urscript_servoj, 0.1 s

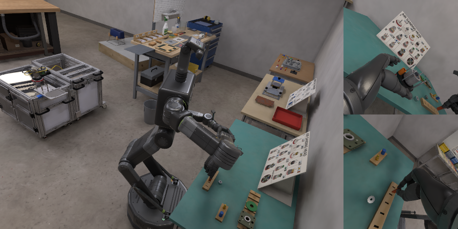R joints 92 39 -119 124 -96 102 15, 286 -251 899, -1 -1 -100, -31 -95 1, 0, tips 15 41 123, 17 53 125, 6 45 63, -10 42 57, -22 42 51. L joints -20 13 1 112 96 -38 3, 361 110 904, 19 -98 -9, -98 -19 0, 96, tips 15 12 123, 21 -106 124, 4 -106 125, -13 -107 122, -28 -104 102. Torso joints 346. Base. Camera 105 -1127 1840, -9 82 -56, 97 21 14
servoj([1.5972, 0.6883, -2.0844, 2.1616, -1.6822, 1.7841, 0.2538]) # right
rq_move(255) # right
set_thumb([0.015, 0.041, 0.123]) # right
set_index([0.017, 0.053, 0.125]) # right
set_middle([0.006, 0.045, 0.063]) # right
set_ring([-0.010, 0.042, 0.057]) # right
set_little([-0.022, 0.042, 0.051]) # right
servoj([-0.3489, 0.2325, 0.0191, 1.9461, 1.6709, -0.6668, 0.0490]) # left
rq_move(0) # left
set_thumb([0.015, 0.012, 0.123]) # left
set_index([0.021, -0.106, 0.124]) # left
set_middle([0.004, -0.106, 0.125]) # left
set_ring([-0.013, -0.107, 0.122]) # left
set_little([-0.028, -0.104, 0.102]) # left
set_torso([0.346])
set_base([0.000, 0.000, 0.0000])

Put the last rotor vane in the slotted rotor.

servoj([1.6669, 0.4900, -2.0625, 2.0277, -1.5076, 1.7929, 0.2318]) # right
set_thumb([0.019, 0.059, 0.116]) # right
set_index([0.020, 0.035, 0.116]) # right
set_ring([-0.011, 0.043, 0.056]) # right
set_little([-0.022, 0.042, 0.050]) # right
servoj([-0.3486, 0.2294, 0.0198, 1.9369, 1.6780, -0.6697, 0.0368]) # left
set_torso([0.349])
set_base([0.000, 0.000, 0.0002])
